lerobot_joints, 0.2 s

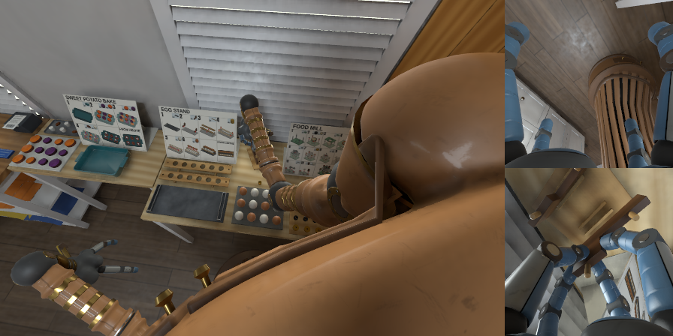R joints 13 17 3 90 -4 -106 -89, 643 -410 124, 1 -6 -100, 31 95 -5, 6, tips 0 -13 178, 36 0 178, 0 12 179, -35 0 178. L joints -3 -6 27 119 3 -113 127, 435 417 131, 0 0 -100, 86 -50 0, 195, tips 0 110 179, 110 0 179, 0 -110 179, -110 0 179. Torso joints 563. Base. Camera 91 -38 991, 42 -28 -86, -56 -83 0
{"right_j1.pos": 12.7, "right_j2.pos": 17.1, "right_j3.pos": 3.3, "right_j4.pos": 90.1, "right_j5.pos": -4.1, "right_j6.pos": -105.7, "right_j7.pos": -88.9, "right_grip.pos": 3, "right_thumb_x.pos": 0.0, "right_thumb_y.pos": -13.1, "right_thumb_z.pos": 178.1, "right_index_x.pos": 35.7, "right_index_y.pos": -0.2, "right_index_z.pos": 177.8, "right_middle_x.pos": 0.0, "right_middle_y.pos": 12.3, "right_middle_z.pos": 178.6, "right_ring_x.pos": -34.7, "right_ring_y.pos": -0.1, "right_ring_z.pos": 177.8, "left_j1.pos": -2.7, "left_j2.pos": -6.4, "left_j3.pos": 27.1, "left_j4.pos": 118.7, "left_j5.pos": 3.3, "left_j6.pos": -113.0, "left_j7.pos": 126.9, "left_grip.pos": 100, "left_thumb_x.pos": 0.0, "left_thumb_y.pos": 109.8, "left_thumb_z.pos": 178.8, "left_index_x.pos": 109.8, "left_index_y.pos": 0.0, "left_index_z.pos": 178.8, "left_middle_x.pos": 0.0, "left_middle_y.pos": -109.8, "left_middle_z.pos": 178.8, "left_ring_x.pos": -109.8, "left_ring_y.pos": 0.0, "left_ring_z.pos": 178.8, "t1.pos": 562.7, "forward.pos": 0.0, "left.pos": 0.0, "turn_left.pos": 0.0}

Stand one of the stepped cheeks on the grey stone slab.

{"right_j1.pos": 9.5, "right_j2.pos": 13.3, "right_j3.pos": 2.6, "right_j4.pos": 96.9, "right_j5.pos": -3.4, "right_j6.pos": -109.0, "right_j7.pos": -82.6, "right_grip.pos": 0, "right_thumb_x.pos": 0.0, "right_thumb_y.pos": 3.8, "right_thumb_z.pos": 168.1, "right_index_x.pos": 10.9, "right_index_y.pos": -0.2, "right_index_z.pos": 166.3, "right_middle_x.pos": 0.0, "right_middle_y.pos": -13.8, "right_middle_z.pos": 161.2, "right_ring_x.pos": -9.9, "right_ring_y.pos": -0.2, "right_ring_z.pos": 166.3, "left_j1.pos": -2.7, "left_j2.pos": -6.4, "left_j3.pos": 27.1, "left_j4.pos": 118.7, "left_j5.pos": 3.3, "left_j6.pos": -113.0, "left_j7.pos": 126.9, "left_grip.pos": 100, "left_thumb_x.pos": 0.0, "left_thumb_y.pos": 109.8, "left_thumb_z.pos": 178.8, "left_index_x.pos": 109.9, "left_index_y.pos": 0.0, "left_index_z.pos": 178.8, "left_middle_x.pos": 0.0, "left_middle_y.pos": -109.8, "left_middle_z.pos": 178.8, "left_ring_x.pos": -109.8, "left_ring_y.pos": 0.0, "left_ring_z.pos": 178.8, "t1.pos": 562.7, "forward.pos": -0.1, "left.pos": 0.0, "turn_left.pos": 0.0}
